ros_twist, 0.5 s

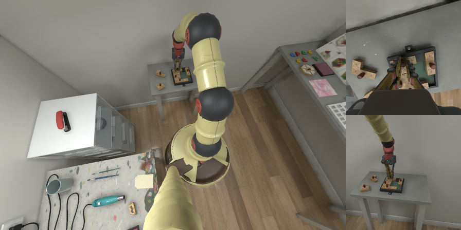R 676 -150 48, 1 -1 -100, -40 -92 0, 14. Camera 30 167 818, 33 -14 -93, -39 -92 0

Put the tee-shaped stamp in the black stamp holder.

twist: {linear: {x: 0.001, y: 0.001, z: 0.000}, angular: {x: 0.00, y: 0.00, z: 0.00}}
gripper: {position: 0.029}
